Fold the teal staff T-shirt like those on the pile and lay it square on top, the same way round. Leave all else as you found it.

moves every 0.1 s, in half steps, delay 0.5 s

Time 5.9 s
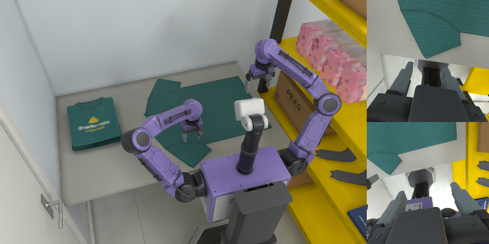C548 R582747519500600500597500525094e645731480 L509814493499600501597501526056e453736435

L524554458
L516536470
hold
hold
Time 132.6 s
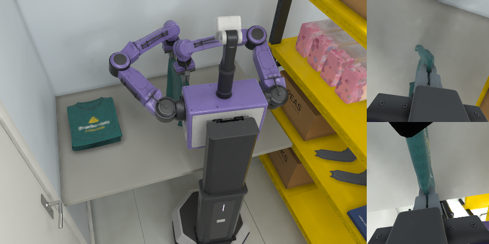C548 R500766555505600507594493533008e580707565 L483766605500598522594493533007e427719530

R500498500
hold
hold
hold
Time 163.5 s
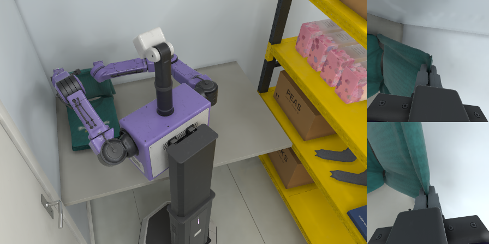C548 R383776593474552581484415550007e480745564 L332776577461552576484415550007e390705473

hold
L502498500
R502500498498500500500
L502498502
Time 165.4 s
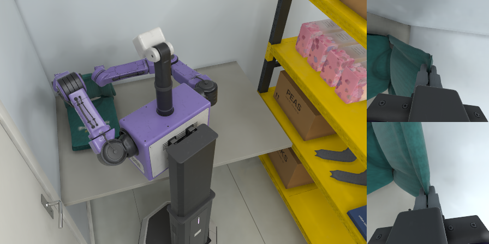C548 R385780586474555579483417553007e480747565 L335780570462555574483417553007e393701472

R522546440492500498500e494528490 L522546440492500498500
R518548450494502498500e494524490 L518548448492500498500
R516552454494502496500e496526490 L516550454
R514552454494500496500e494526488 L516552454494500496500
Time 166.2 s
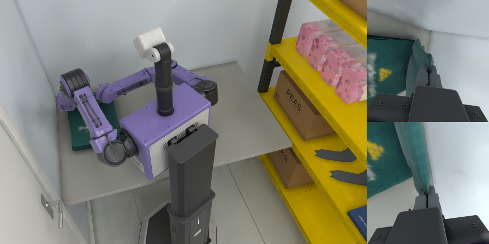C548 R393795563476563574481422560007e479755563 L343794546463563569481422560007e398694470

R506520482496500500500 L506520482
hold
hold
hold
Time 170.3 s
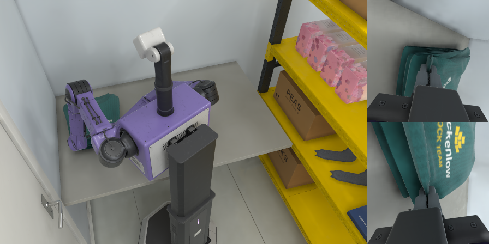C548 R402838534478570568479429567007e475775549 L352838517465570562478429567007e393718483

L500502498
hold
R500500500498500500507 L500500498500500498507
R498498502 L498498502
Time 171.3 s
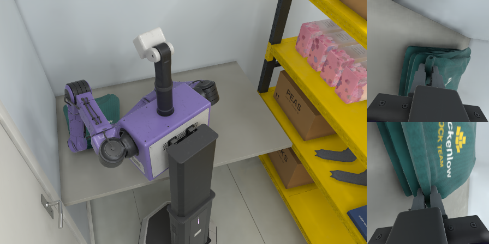C548 R402838532478571567479429567027e475775549 L352837516465570563478429567026e392718483

R510498470 L510498470
R514498458 L514498458
R514498452 L514498454500500500503
R516500450 L516498452e502496500
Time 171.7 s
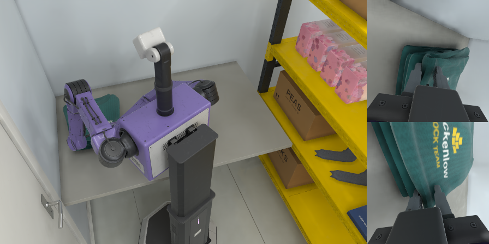C548 R402836534478571567479429567029e475775550 L352836518465570562478429567028e392717482

R516494454498500498512 L516496454500500500505e502498500
R518468472492500498500e506504504 L516482466498500500500
R518438494486500494520e516488528 L512466478494500500506
R518414512480500494500e522476544 L510452488492500500500
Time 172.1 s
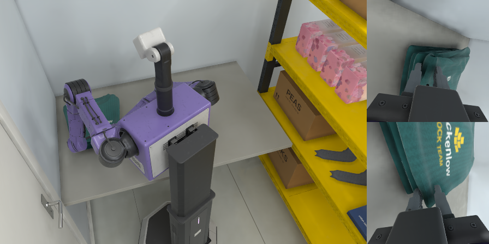C548 R403836530478570567479429567029e475776548 L353836513465570562478429567029e392716482

R518404520478500492510e522466550 L508446494490498500506
R516398522476500492500e518452552 L508444496490498500500
R516398522476500492510e512428554 L508444496490498500506
R516396522476500492500e512422552 L508444496492498498500
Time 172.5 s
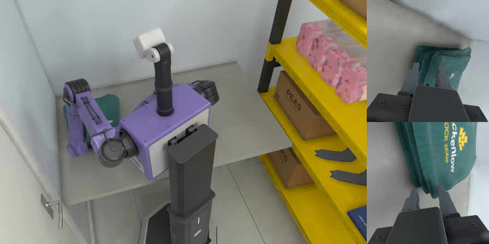C548 R406834523479572566478431569050e474777546 L355835506465570562478430567042e392715481

R516398522476500492510e514422548 L508442496492498498506
R518398520476500490500e518432542 L508442498492498498500
R516402520478500490500e518436536 L510446496492500500500
R512426514484500494500 L506460498494500500500
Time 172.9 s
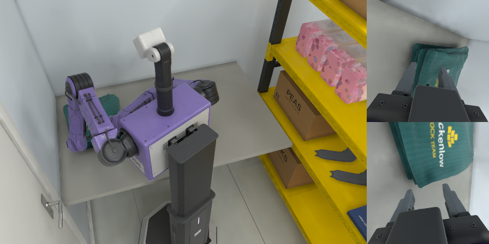C548 R409817526482581555475442577070e478770555 L357825505465574557477434571054e399704479

R508458508490500496500 L504478498
hold
hold
hold
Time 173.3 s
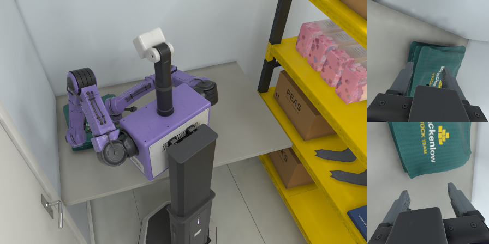C548 R411801529485589544473453584080e481759563 L358816505465577554476437574060e404694474

hold
R498500520496500500500 L496496520498500500495
R496500540492500500497 L492492542498500500488
R492502564486500502500e544542518 L486488568
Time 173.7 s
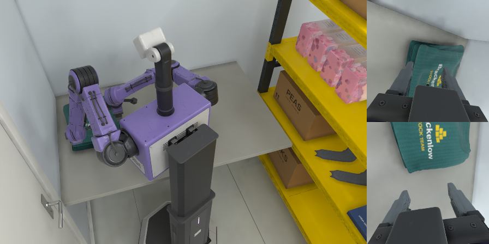C548 R412796530486591540472458586080e482756564 L359813504465577553476438575060e406692472

R491504580482500502500 L483486584498500498491
R489506594480498504500 L481484598
R489506602478498504500e554546514 L479482606498500498491
R487504608476498504500e550540512 L477480614498500500500
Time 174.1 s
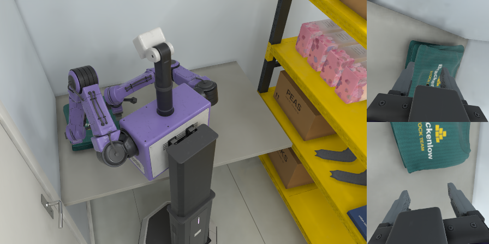C548 R412796532487591539472459587077e483756565 L358813507465578552476438575048e406692472

R487504614474498504496e544534508 L475480620498500500491
R487504620474498504500e534522506 L473480624498500500500
R487506622474498504500e524514504 L473478628498500500491
R487506618474498504500e514508502 L473480624
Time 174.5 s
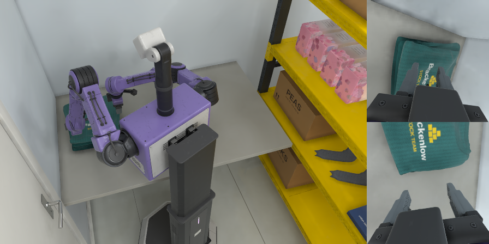C548 R410797546485595529472468591077e491764568 L355811521466578551475440576030e405692473

R487506614474498504500e506492506 L475480618498500498495
R489504604476496504500e498480508 L477480608498500498500
R489502596480498504497e494468510 L479482600498500498495
R491502584482498504500 L481484586498500500500
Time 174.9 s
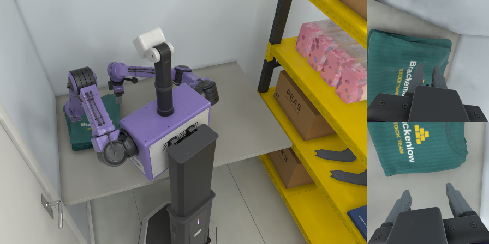C548 R409797562484597516471480594073e496767569 L352808538466579550476441577012e404695474

R490500570486500504500 L485486572
R494500546490500504500 L490490548
L494494526
R500500508
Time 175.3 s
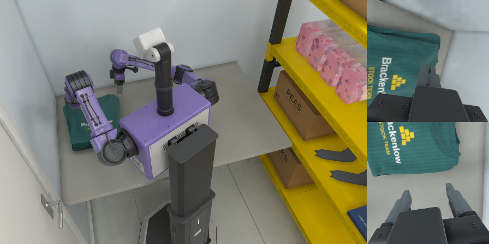C548 R407798581482598500470494595070e497766570 L348805558466580549475442578000e397704478

R500498502500500500500
hold
hold
hold
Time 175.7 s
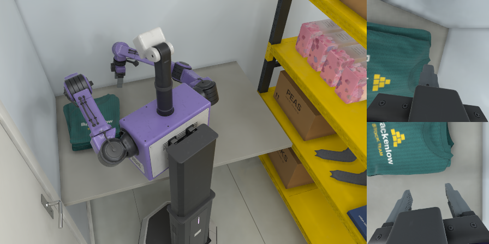C548 R405799590480598493470500595070e495763570 L346804568466581548475443578000e394710480

R502538500 L498530508
R504578498e510536492 L494558514
R508612498e514552486 L492584520
R508624500e514554484 L490592522
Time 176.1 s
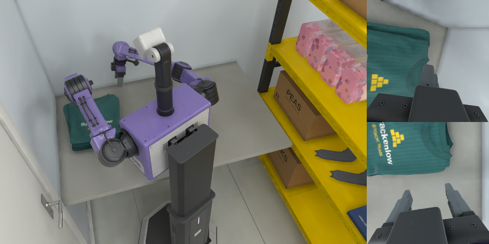C548 R406799591480598493470500595070e495762570 L345803568466581549475443578000e394710480

R508626500e512552482 L490594524
R510626500e510548480 L490594522
R510626498e506546478 L490594520
R510622498e502542476 L490592518
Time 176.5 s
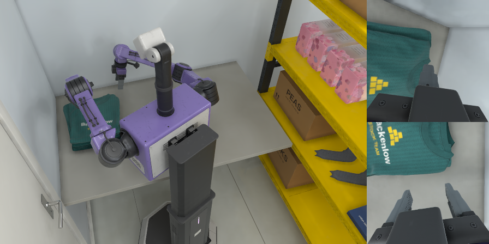C548 R406807590480598493470500595070e496766569 L345810570466581548475443578000e394716483

R506602498e498534478 L492576514
R502578498 L494558510
R498558498 L496540506
R498548498 L498532502
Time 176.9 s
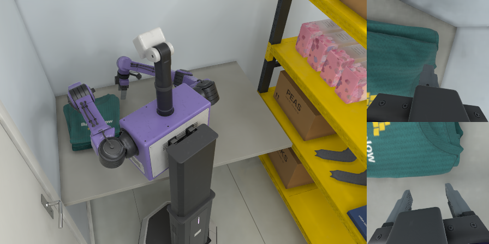C548 R407827591480598493469501595070e497774566 L343825574466581548475443578000e392731486

R498532498 L498520502
hold
L500508500
hold
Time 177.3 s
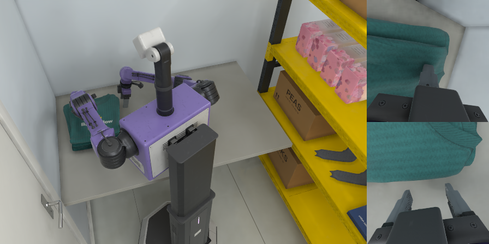C548 R408842590480598493469501595070e496779563 L342836576466581548475443578000e392744487

hold
hold
hold
R498502502
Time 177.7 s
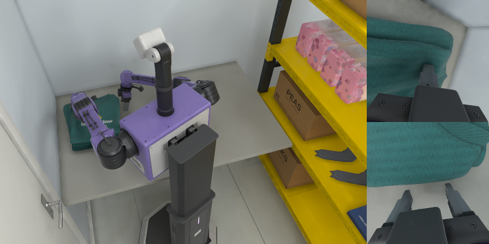C548 R408846590480598493469500595070e495779562 L342838576466580549475442578000e392747487

hold
hold
R498502502
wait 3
R490500500 L498504500
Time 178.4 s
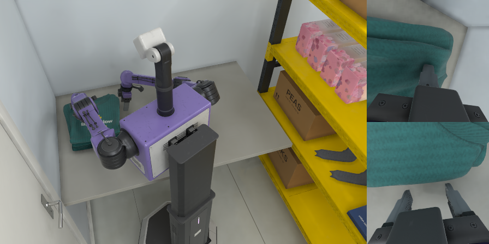C548 R408846590480598493469500595070e495779562 L342838576466580549475442578000e392747487

R482498498 L496504500
R478498498 L492504498
R478498498 L488504496
R480500500 L484504494
R482500500 L482504494
R482500500 L482504492
R482498500 L482504492
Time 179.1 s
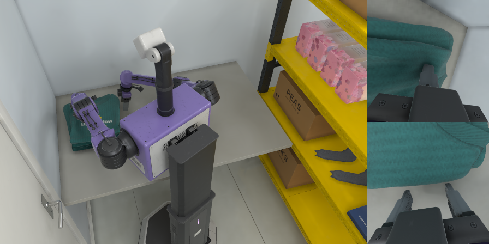C548 R406846590480598493470500595070e493779561 L342838576466580549475442578000e392747487

R482498500 L482504492
R482500500 L482504492
R482500502 L482504492
R482500500 L484504492
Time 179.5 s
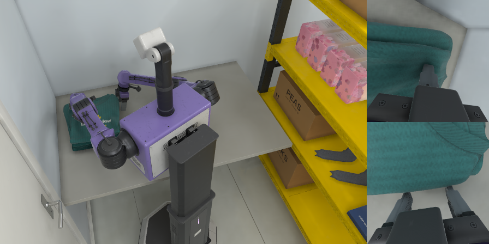C548 R403846590480598493469500595070e489777560 L340838575466580549475442578000e390748486

R484498502 L484504492
R484498500 L484502492
R488498500
hold
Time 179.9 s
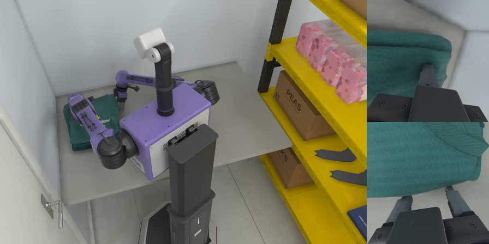C548 R400846590480598493469500595070e485776558 L337838574466580549475442578000e389749485

hold
hold
hold
L496504498
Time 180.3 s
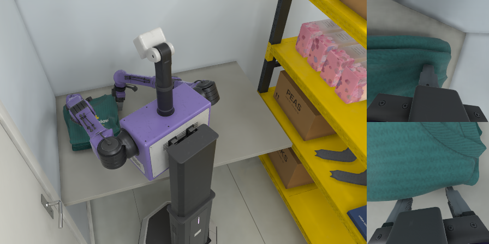C548 R398845590480598493470500595070e482774557 L336838574466580549475442578000e388749484

hold
hold
hold
R516496504 L498488498
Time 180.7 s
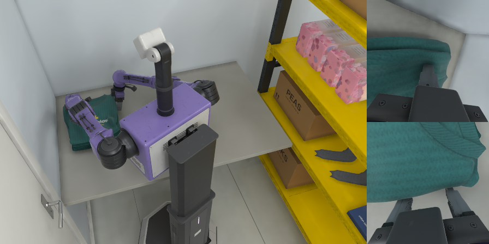C548 R397845590480598493470500595070e481774556 L335838573466580549475442578000e388749484

R532482506e548520524 L498474496
R540450502e568520536 L500462496
R540416490500500500503 L506454494498500500511
R530400468504500502500 L516448474
R524400446510500502500e562498534 L524442450498500498520
R516408430512498504500e552498526 L530438430496500498500
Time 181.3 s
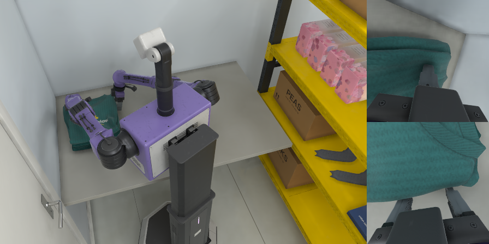C548 R398845590480598493470500595070e482774557 L335838573466580549475442578000e388749484

R513410424514498504505e542494522 L531436420496500496511
R513410424514500504500e532488520 L533436416
R513410424514500504503e522482518 L533436416496500496512
R511412422512500504500e512478516 L535436416494500496500
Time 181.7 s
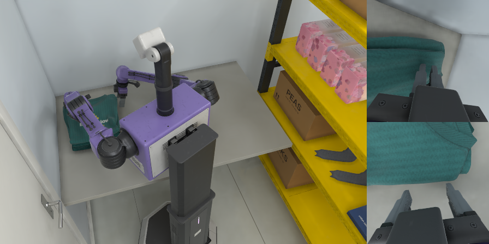C548 R403835589479598494470499595073e493776563 L335831572466581549475443578011e388740484

R511412424512500504503e504474514 L535438418494502496511
R509412424514500504500e496470514 L535438418494502496500
R511412424514500504503e490466512 L535438418496502496512
R511412424514500504500e484460512 L535438418496502496500
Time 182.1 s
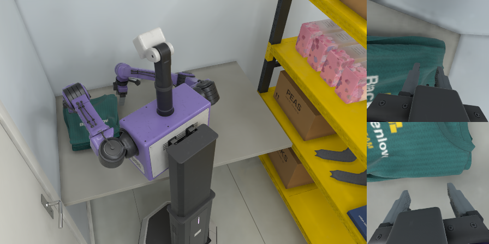C548 R406821578477597502469491595078e501775567 L340821561467582548475444579034e389720481

R511410424514500504503e478454510 L535436418496502496511
R511412424514500504500e474448510 L537436418494500496500
R509416428514500504500e468448506 L535440422494500496500
R508438446 L526458444
